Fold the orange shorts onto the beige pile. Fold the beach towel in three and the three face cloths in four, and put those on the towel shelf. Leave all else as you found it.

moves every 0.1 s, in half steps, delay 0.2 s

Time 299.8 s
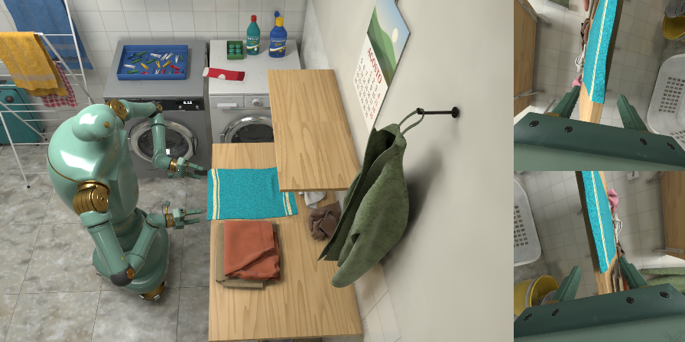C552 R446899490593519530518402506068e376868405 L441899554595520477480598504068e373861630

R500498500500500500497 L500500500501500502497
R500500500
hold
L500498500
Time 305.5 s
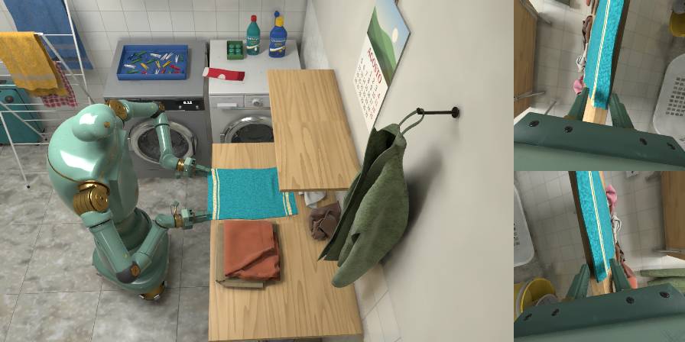C552 R456899491594518530517402506037e381868408 L451899555595519476481598504037e377860629

R500498500500498500488 L500498500500500500487
hold
R499496498500500500500 L499496498
hold
R500498500500500500488 L500498500500500500488
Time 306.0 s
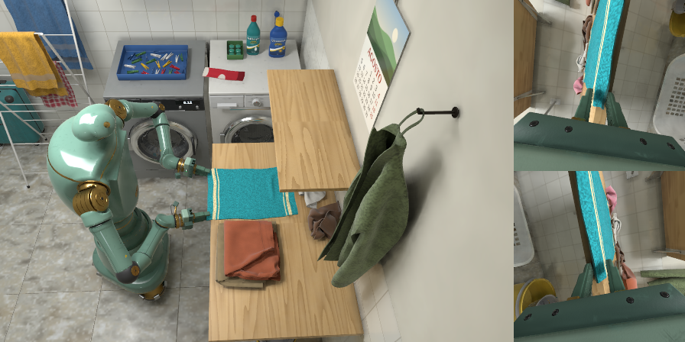C552 R456899491594518531517402506025e381868408 L451899555595519476481598504024e377860629

L498498501
hold
hold
R498498501500500500487 L500498500500500500488
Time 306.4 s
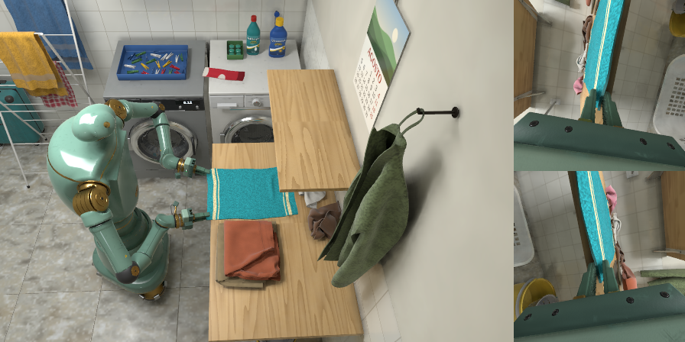C552 R456898491594518530517402506013e381868408 L451899555595519476481598504012e377860629

hold
R500498500
hold
hold
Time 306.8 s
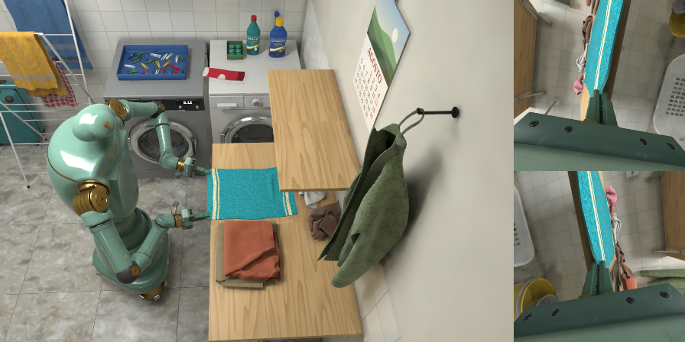C552 R456898491594518530517402506002e381868408 L451898555595519476481598504002e377860629

hold
R475494497 L478494498
R453492496 L454490499
R444490495 L444488499
R446490496 L445490497
R445494497 L443494498e479506507
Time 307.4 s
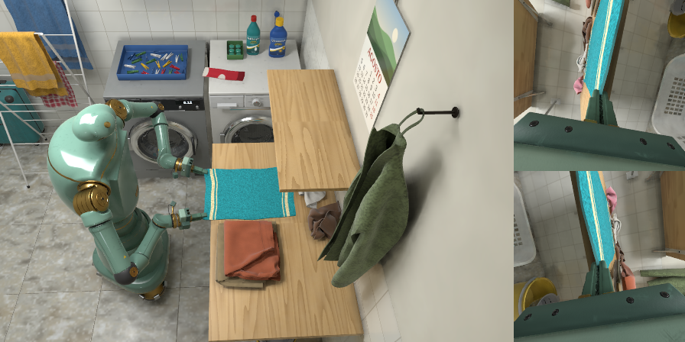C552 R452898490593518531517402506002e378868406 L446898555595520476481598504002e375860630

R441496498 L438498497e477506507
R441496498 L436498498e472508505
R439496499 L437498500e469510504
R439498499 L438498497e471510503
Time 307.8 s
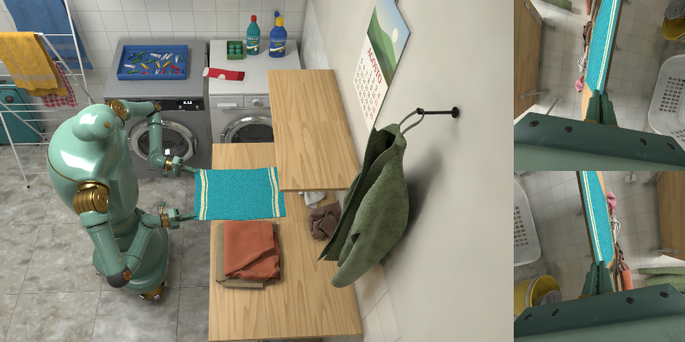C552 R440896490593518531517402506002e372869404 L434896555595520476481598504002e370861632

R440498496 L438498495e470512501
R438496497 L436496496e470510500
R445494499 L443494498e472508501
R481482501 L482484499e493500503
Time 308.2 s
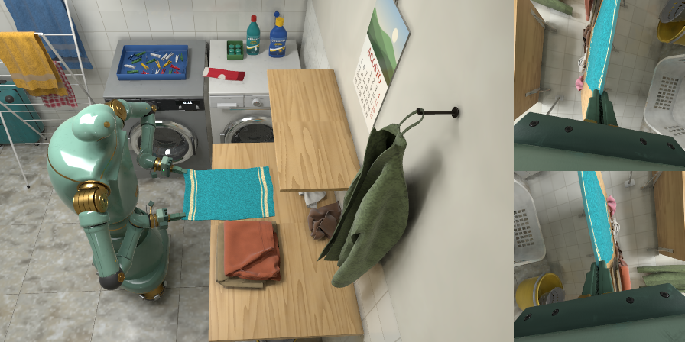C552 R427896489594518530517402506002e365869402 L421896554595520476481598504002e363863632

R520472502 L527472502e515490505
R554462504502500504500 L560460504499500503500e532478509
R568454502500500506500 L571454503499500507500
R572448501499500509500e554482499 L572450503499500509500
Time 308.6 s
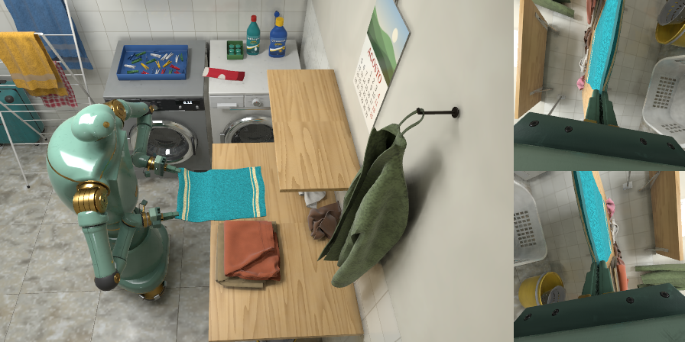C552 R422893489594518530517402506002e363869401 L416893554595519476481598504002e361863633

R574448500500500511500e559480502 L574450502500500511500
R572454501500500515500e556480505 L572454503500500515500
R568458502498500520500e555478508 L569458504500500522500
R562460503499500524500e558476511 L564460504499500524500
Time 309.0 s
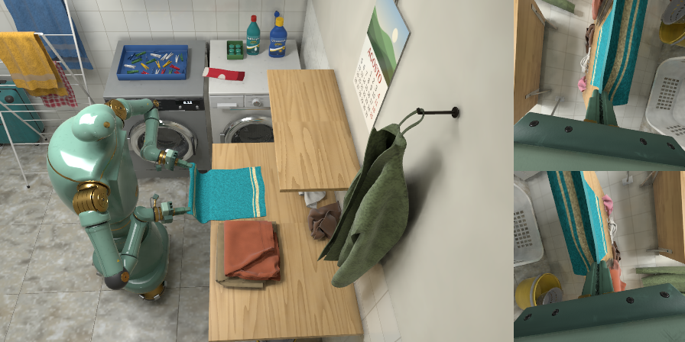C552 R439882490592525530524403506002e376865402 L434882555594526476474596503002e372856635

R559462502500500526500e559474512 L562462503499500524500
R546478501499500529500e553476513 L546478501499500529500
R529494501498500531500e544476512 L529492501498500533500
R520500501498500533500 L518498501498500533500
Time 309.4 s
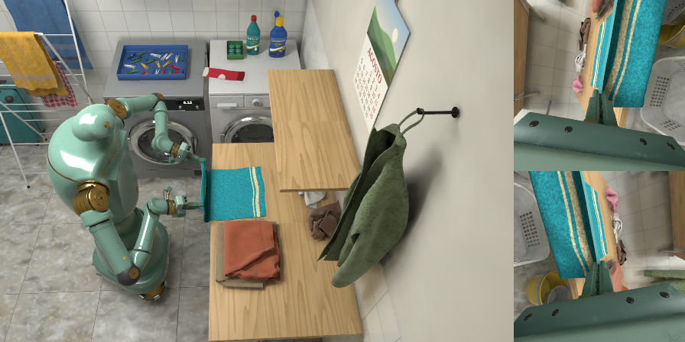C552 R451874490587538530538408507002e386861404 L446874555589539476460592503002e380849635

R520500501499500535500 L518500501498500533500
R520502501499500535500 L520502501499500535500
R518502501498500533500 L520502501499500535500
R517500499497500534500 L520498501499500535500
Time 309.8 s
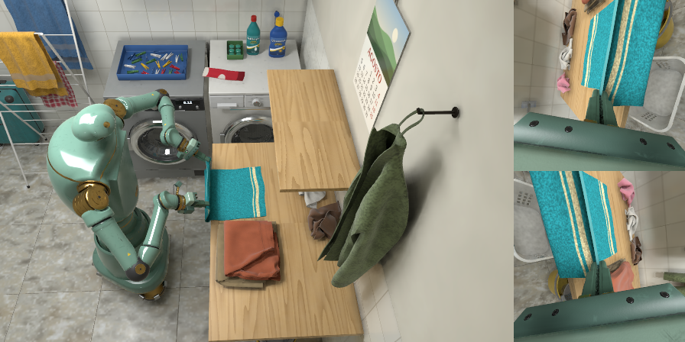C552 R456874490576558529558419508002e394856406 L451873555577558475440580502002e386842634

R518502501497500536500 L518500501499500535500
R520508501500500537500 L518506501499500535500
R520512501500500537500 L518514501498500538500
R519514499498500538500 L518516501498500538500
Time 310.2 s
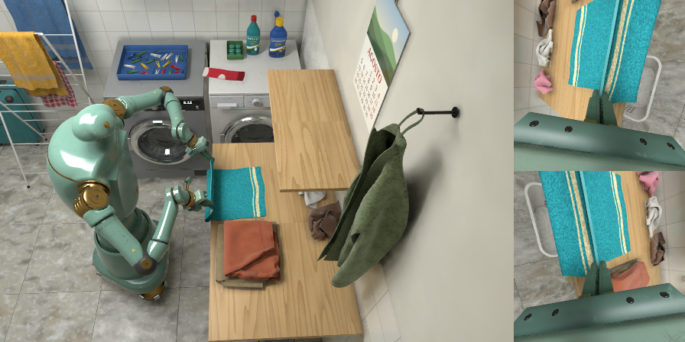C552 R460875491560575528576436509002e402850410 L455874556561576475422563501002e393836632

R517516499499500539500 L518516501499500539500
R518516501499500539500 L518516501499500539500
R518516501498500538500 L518516501498500538500
R518514501498500538500 L519516503498500538500
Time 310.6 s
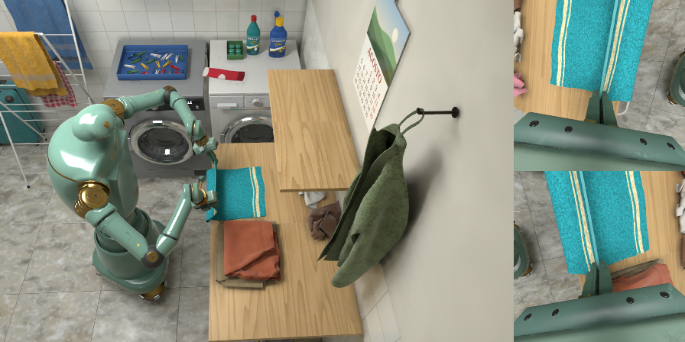C552 R464878491537589527591459510002e409845415 L459877556538589474408539500002e399832627

R516514502498500538500 L519514503498500538500
R517518499498500533500 L517520499499500535500
R519526499498500531500 L517528499500500530500
R519530499498500531500 L515532500500500530500
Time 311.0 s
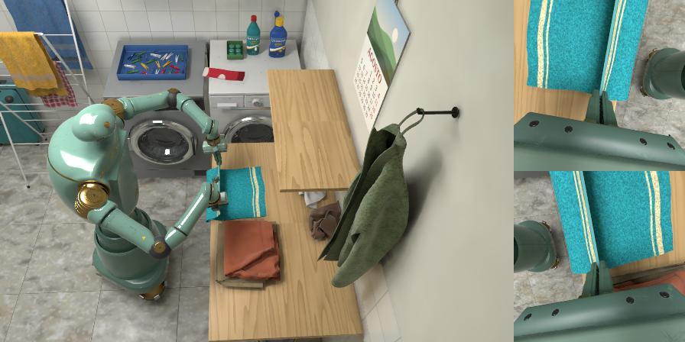C552 R467881491511596526599486510002e416841423 L463880556512595472401512500002e406830620

R520530501499500529500 L515532500499498529500
R520530501499502529500 L518530501499498529500
R518530501498502527500 L518528501501500528500
R511518500498500516500 L512516502501500517500
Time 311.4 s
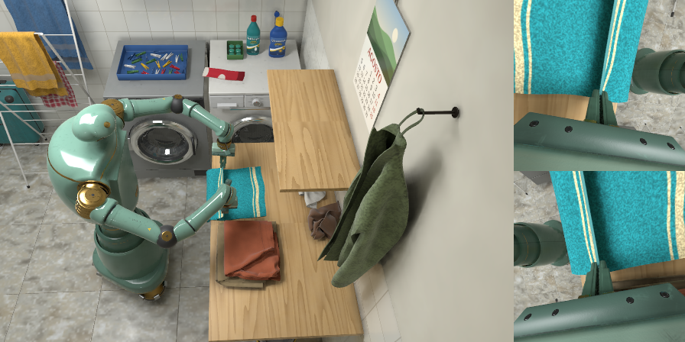C552 R471887491488596525599509511002e421839434 L466886556490595470401489500002e412831609

R502506499
L498498501
hold
hold
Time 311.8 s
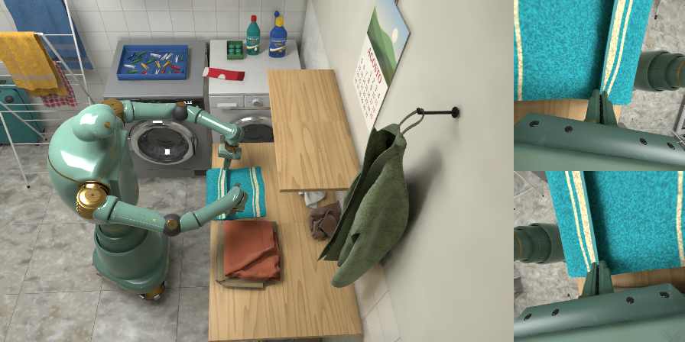C552 R473891491476594524597522511002e424837444 L469890556477593470403476500002e416831598

hold
hold
R497500499
R499500498
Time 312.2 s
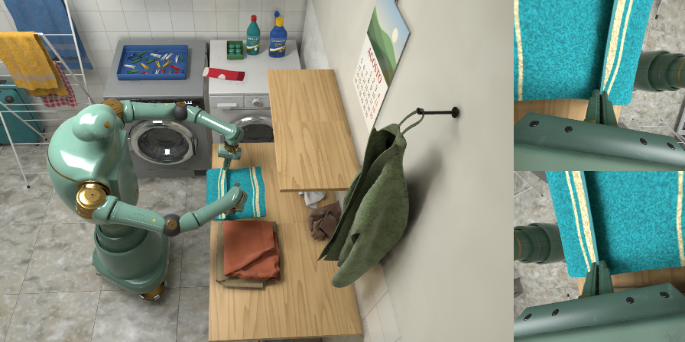C552 R473891491476594524597522510002e424837444 L469890556478593470403477500002e416831598

hold
hold
hold
R498498501500500500514 L498498501500500500514
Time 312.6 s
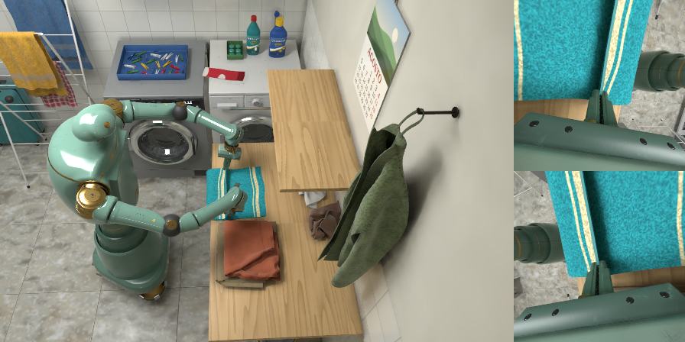C552 R473891491476594524597522510002e424837444 L469890556478593470403477500002e416831598

R498500501500500500512 L498500501500500500512
hold
hold
R497498499500500500515 L499498498500500500515
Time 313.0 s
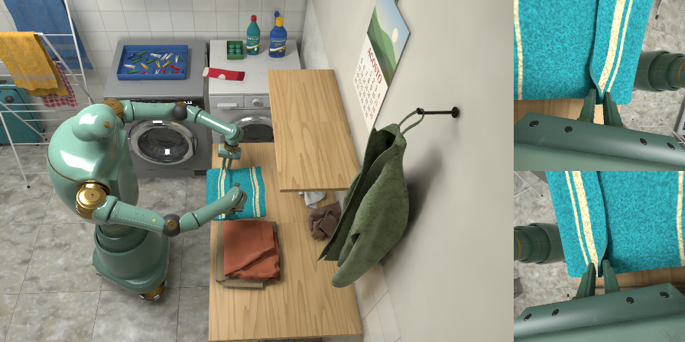C552 R473891491476594524597522510014e424837444 L469890557478593470403477500014e416831599

R497500499
hold
hold
hold
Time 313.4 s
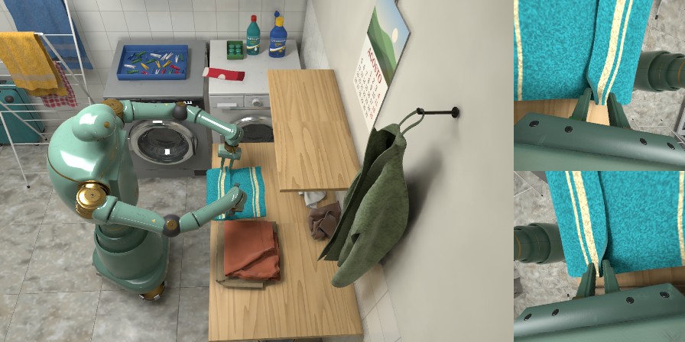C552 R473892491476594524597522510014e423837444 L469890556478593470403477500029e416831598

hold
hold
hold
R500498500500500500515 L498500501500500500514
hold
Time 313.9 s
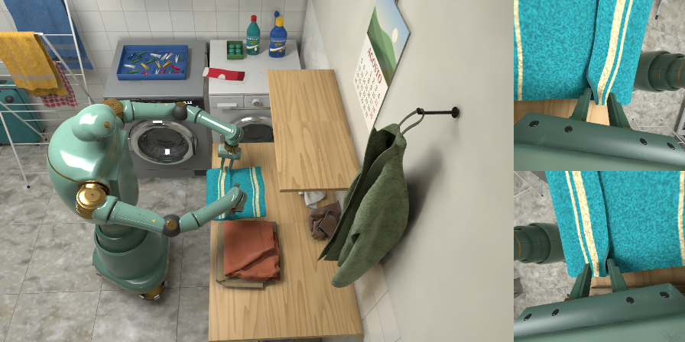C552 R473892491476594524597522510029e423837444 L469890556478593470403477500029e416831598

L500500500
hold
R497488499500500494500 L497486499501500493503
R494466500501500482500 L494466500501500482500
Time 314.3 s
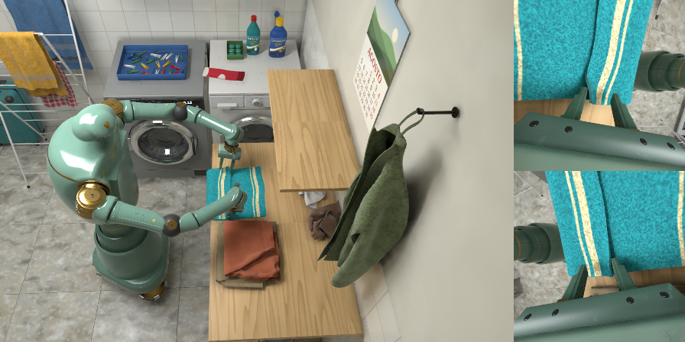C552 R473892491476594524597522510044e423837444 L469890556478593470403477500043e416831598

R489448500502500473506 L492450501502500473504
R488444498502500469500 L489442500500500470500
R487456499502500469500 L485454500500500468500
R482472499502500467500 L479472502502500467500e467490561
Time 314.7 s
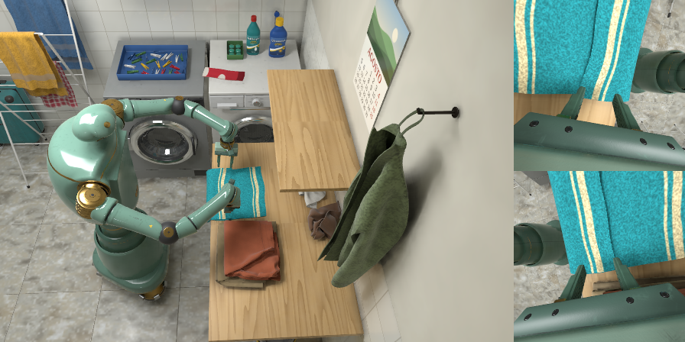C552 R472884491490596525599507510050e422837436 L468883556491595472400491499050e414829606

R476484499501500465504 L475484502501500465503
R473488498501500465500 L473486498501502465500
R474488500503500466500 L475488497501502465500
R476486499503500466500 L478488498501500465500
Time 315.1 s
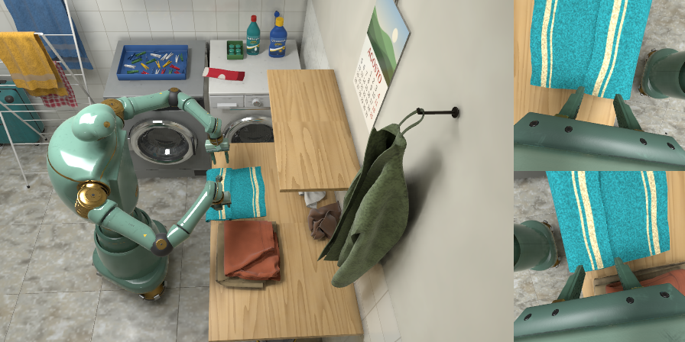C552 R468879491515595526598482510054e417839424 L464877557516595473401517499053e407827619

R476484499503500464503 L476486499501500465504
R476482499501500465500 L476484499501500465500
R474484500501500465500 L476484499501500465500
R474486500501500465500 L474484500501500465500
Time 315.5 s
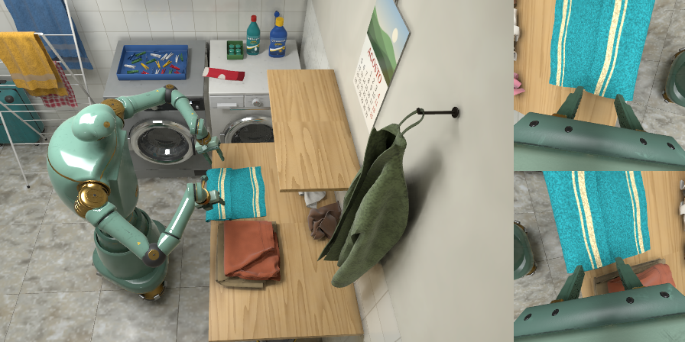C552 R464876490539588528590457509057e410843415 L459875556540588474409542500057e400829627

R474492500501498465505 L473490498503500466505
R474502500502498467500 L474502495502500467500
R471510499502500467500 L475510493502500467500
R471512499502500467500 L474512495502500467500
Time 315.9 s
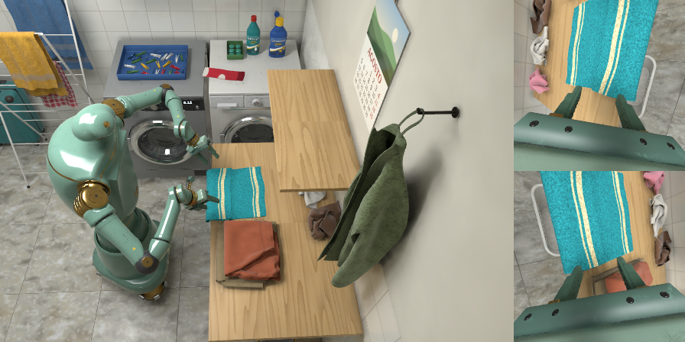C552 R459874490560575529576435509062e403847409 L454873556561575475423563501062e393833632

R471512499502500467505 L472510494502500467505
R472512501502500467500 L472510494502500467500
R472512501502502467500 L474512495502500467500
R473512498501502465500 L472510496501500465500
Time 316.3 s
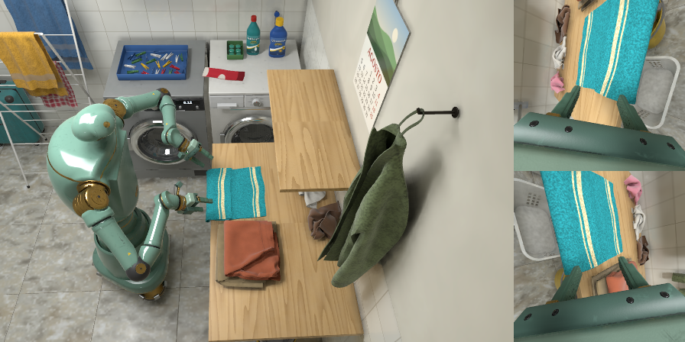C552 R454876490576558530558419508067e394854405 L449875555577559476440580502067e387841634

R471520497502500467506 L469520498502500467506
R464534497500500470500 L465538499502500469500e464540497
R462546498500500470500 L461550501502500469500e464542496
R462550498500500470500 L461552499501500471500e464542491
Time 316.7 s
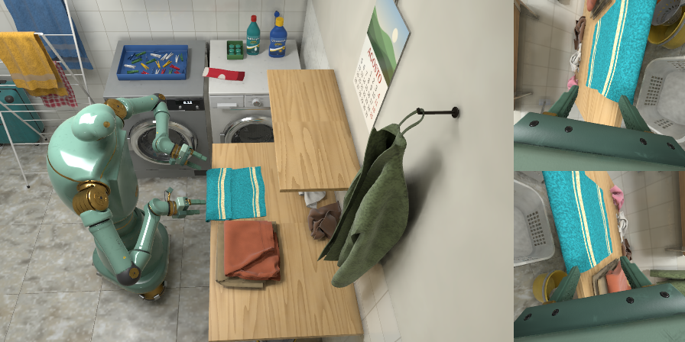C552 R448880490588538530538408507073e384861403 L443879554589539476460592503073e380850634

R471552499501500476504 L469550498501500476504e471536488
R485552500501500487500 L483552496500500485500e484528487
R498552501501500493500 L497552497501500493500
R503556501500500494500 L502554499500500496500
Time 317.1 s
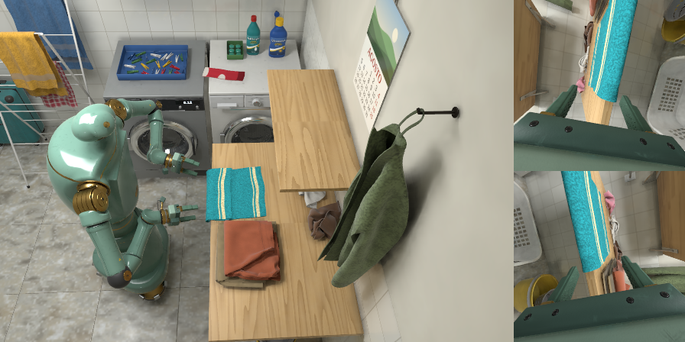C552 R442890490593521530520402506077e374867403 L437890553595522476478598504077e373858632

R500542500 L499540498
R497520499 L497520499
R498504501500500500505 L500504500500500500505
hold
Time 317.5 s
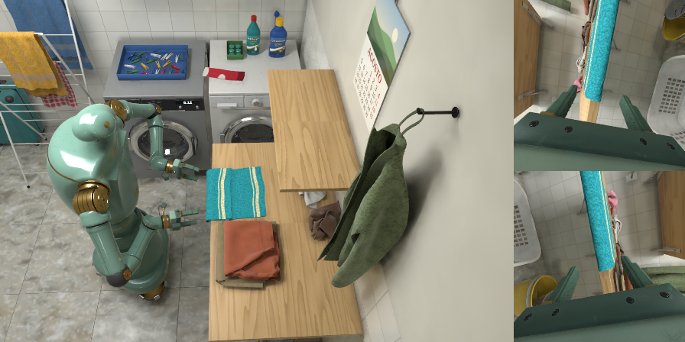C552 R442900490594518530516402506077e372870405 L437900553595519476481598504077e371863629

hold
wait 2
R521498498 L520498502
R540498499500500500503 L540498503500500500503
R549498499 L550498501
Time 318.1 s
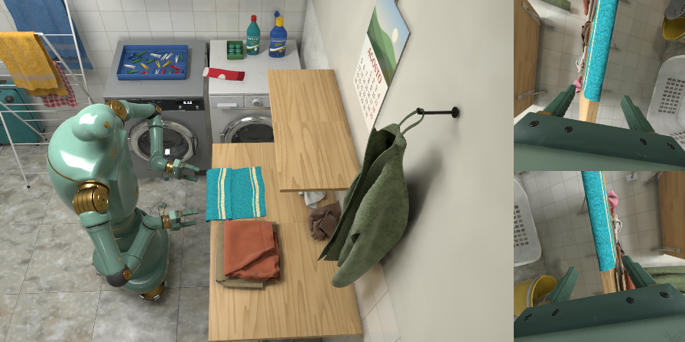C552 R442900490594518530516402506082e372870405 L437900553595519476481598504082e371863629

R545498499500500500495 L548498500500500500494e529490492
R545498499 L546498501
R543498500500500500486 L542500502500500500486
R528496499 L527498502
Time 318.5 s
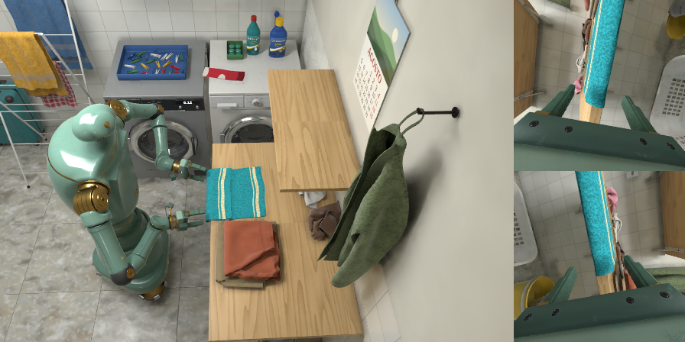C552 R451900490594517530516402506081e376870407 L446900553595519476482598504081e376861628

R506496500500500500486 L506496500500500500487
R496496500
R496496500500500500487 L496496500500500500486
R500494500
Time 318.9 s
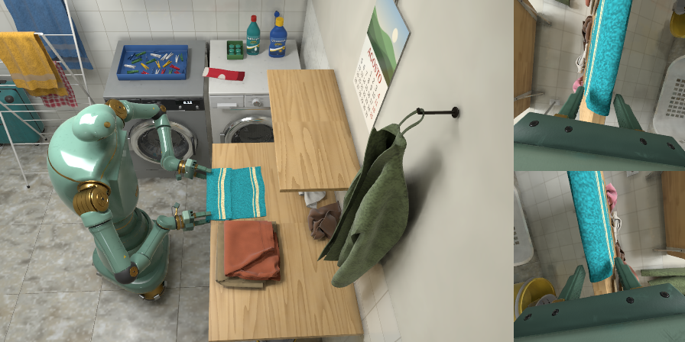C552 R457900490594517530516401506053e379869408 L452900554595519476482598504054e379860627

R500494500500500500487 L498498501500500500487
R498496501 L498496501
R498496501500500500490 L498496501500500500490
R497496499500500500490 L497496499500500500490
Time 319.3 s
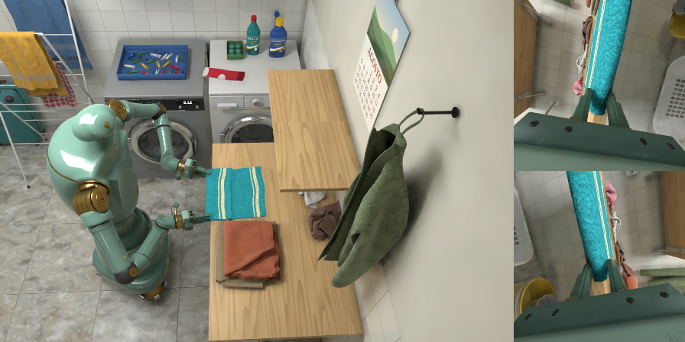C552 R457899490594517530516402506027e379869408 L452899554595519476482598504027e379860627

R497496499500500500491 L497496499500500500492
R497496499500500500491 L497496499500500500492
L498496501500500500495
R498498501 L498498501500500500495
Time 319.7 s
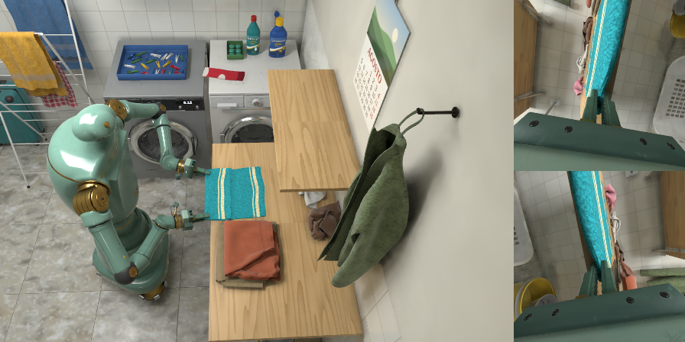C552 R456898490594517530516402506008e379869407 L451898554595519476482598504009e379860627

Re506494498
hold
hold
hold
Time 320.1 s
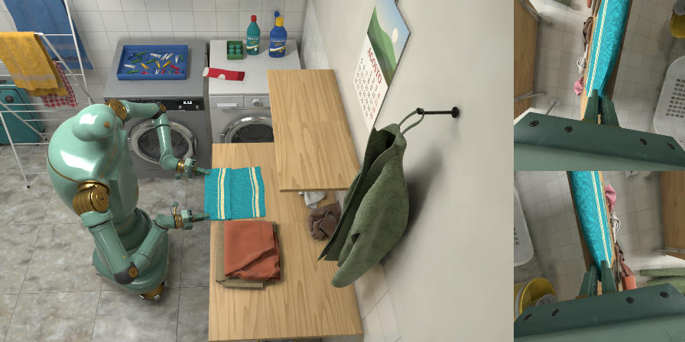C552 R456898490594517530516401506008e379868407 L451898554595519476482598504006e378860627

hold
R500494500e486506502 L499492498e485506500
R500478500e458510509 L499478498e453516496
R498460501e438504517 L499460498e429514490
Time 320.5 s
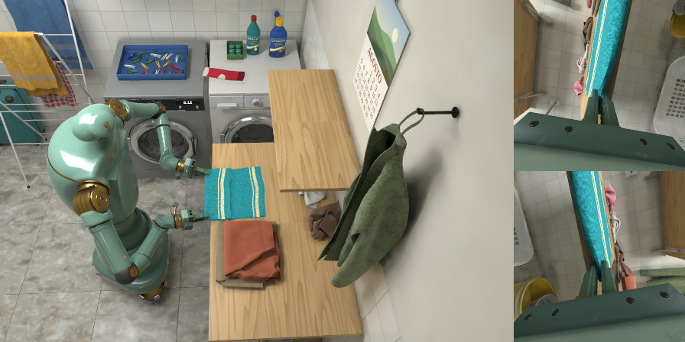C552 R456898490594517530516402506008e379868407 L451898554595519476482598504006e378860627

R496448502e434496523 L498448501e424504484
R497448499e437490526 L499446503e427500480
R499452498e442488528 L499452503e431498474
R500462500e448486532 L498462501e437498468
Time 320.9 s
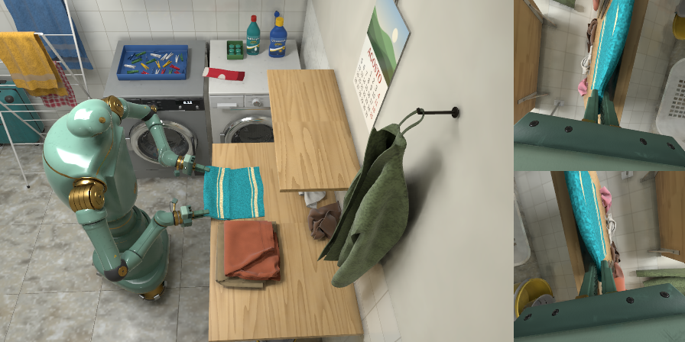C552 R456888490594517530516402506008e366868412 L451888553595519476481598504006e363862624

R500480500e452492535 L498480501e442502463
Re464502528 Le460510471
R499500498500500500500
R500500500
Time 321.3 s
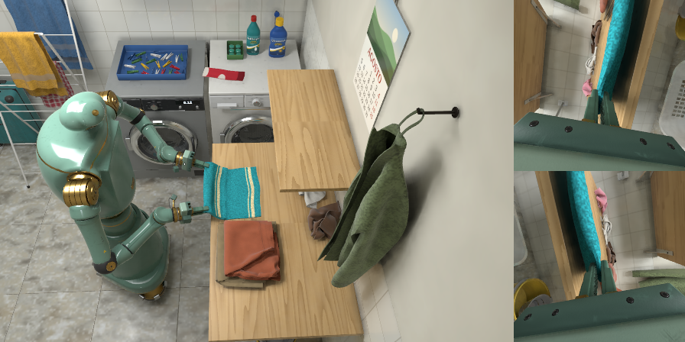C552 R456883490594517530516402506008e358866417 L451883554595519476481598504006e353862619

hold
hold
hold
hold
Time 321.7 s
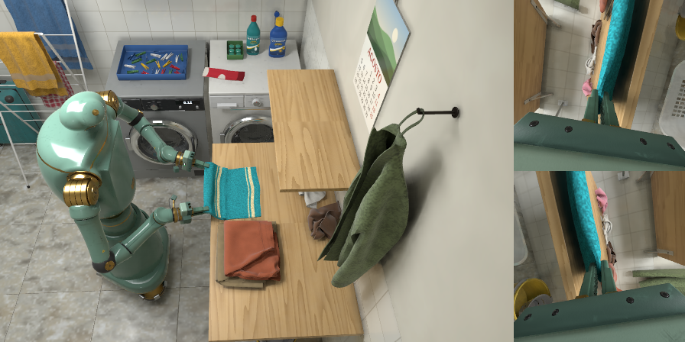C552 R456883490594518530517402506008e356867418 L451883554595519476481598504006e351863617

R480486499 L482486499
R463472500 L462472498
R452464500 L454466497
R455466501 L459468500502500499500
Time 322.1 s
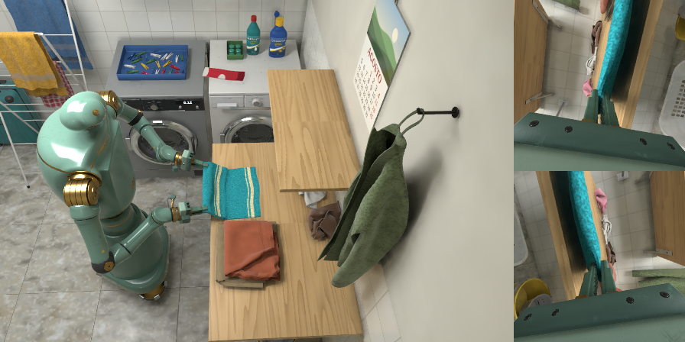C552 R454881490594518530517402506008e355866418 L449881553595519476481598504006e350863618

R462470498 L465470499
R467474498 L467472498
R470474500 L467474498
R468474500 L470474500
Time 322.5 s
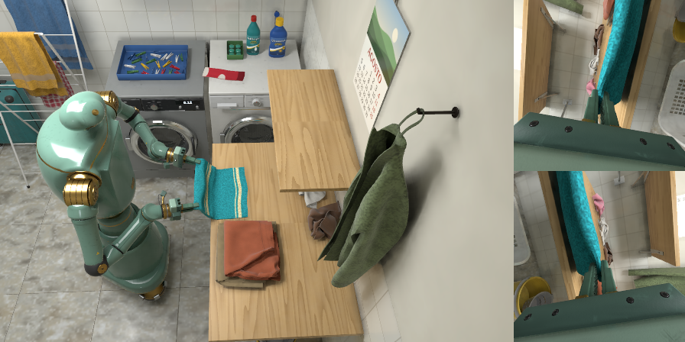C552 R444874489594518530517402506008e349865414 L439874553595519476481598505006e344861621

R470474500 L470474500
R472476501 L471476499
R481484501 L480484499
hold
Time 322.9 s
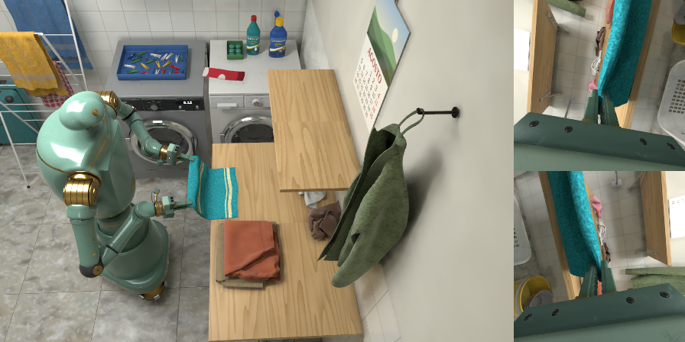C552 R438869489594518530517402506008e345864412 L433869553595519476481598505006e340860623

hold
hold
hold
hold
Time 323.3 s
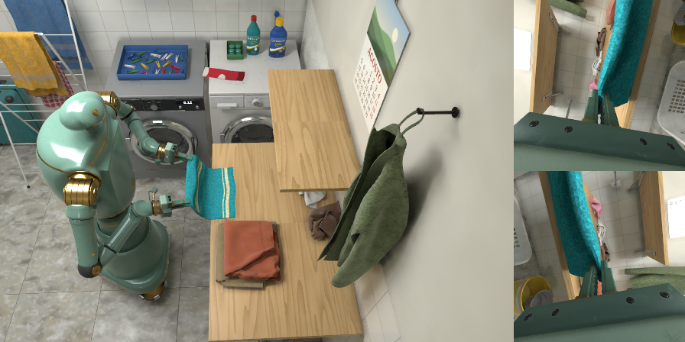C552 R437868489594518530516402506008e344864412 L432868553595519476482598504006e340860623

hold
R520510502500500506500 L522510502499500507500
R544520506500500515500 L543520504500500515500
R555524508499500520500 L554524506499500520500
R552524505499500520500 L550526505499500520500
R538522502498500522500 L536524504498500522500
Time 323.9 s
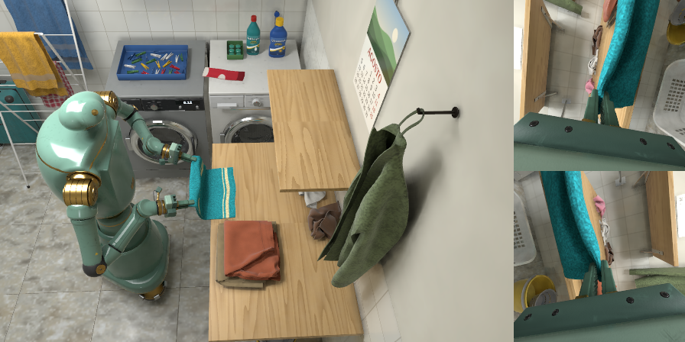C552 R443871490592524530523403506008e349865414 L438871553594525476475597504006e344860623

R524518501498500527500 L524520505500500526500
R520518502498500527500 L521518504499500529500
R518520501498500527500 L520520502499500529500
R518520501499500529500 L519520503499500529500
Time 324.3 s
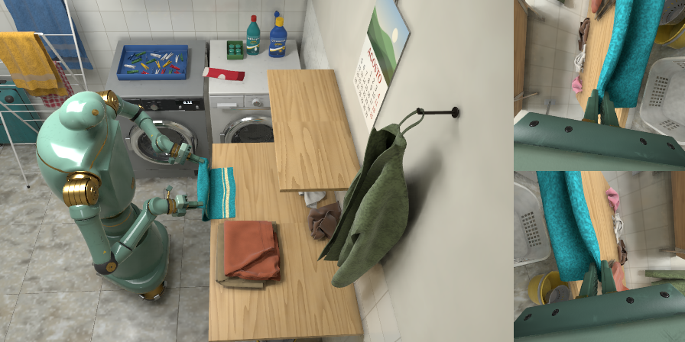C552 R450876491587539530539408507008e359865416 L445876554588540476459591503006e352859622

R518518501499500529500 L517516504501500528500
R520516502499500529500 L519514503499500529500
R520512502499500529500 L522514502499500529500
R522510502500500530500 L522512502500500530500
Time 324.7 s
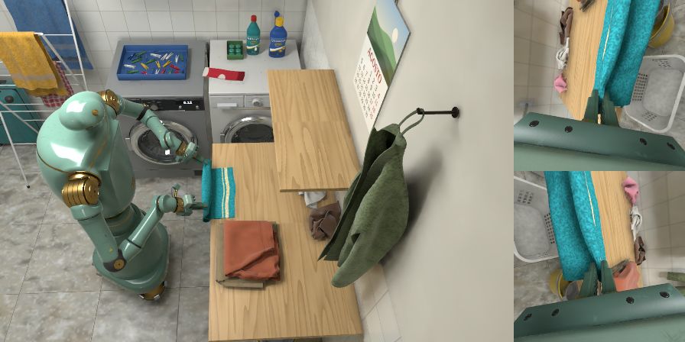C552 R454881492576558529559420508008e369864419 L449880555577559476440580502006e363857621

R522510502500500530500 L522510502500500530500
R523510503499500529500 L522510502498500531500
R523508503499500529500 L523510503498500531500
R523508503500500530500 L521510504500500530500
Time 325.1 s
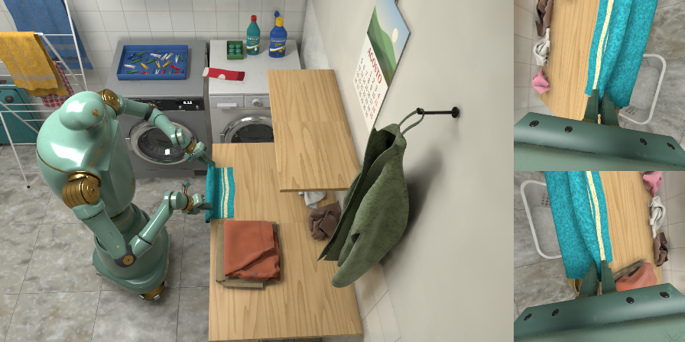C552 R459884492562573528575434509008e379861423 L454883555563574475424565501006e372854619

R522508502498500531500 L520510502500500530500
R522508502498500533500 L522510502498500533500
R525508503498500533500 L525508503497500536500
R529510501499500535500 L527508502499500535500
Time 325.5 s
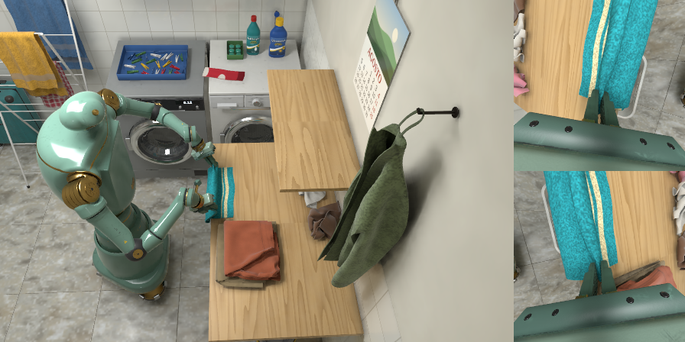C552 R463885493546584527586450509008e387858428 L458885556547584474413549501006e380851616

R528508499499500535500 L528506499499500535500
R528508499499500535500 L526506500499500535500
R530508499499500535500 L527508502499500535500
R529508501497500536500 L527508502499500535500
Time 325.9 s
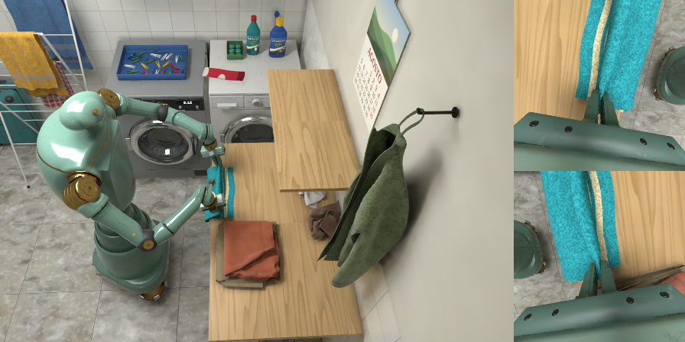C552 R468888493523593527596473510008e398852435 L464886556524593473403525500006e391845610

R527508502497500534500 L527506502499500535500
R527508502498500533500 L525506503498500533500
R524508501498500531500 L523508503498500531500
R513504501499500520500 L514506503500498522500
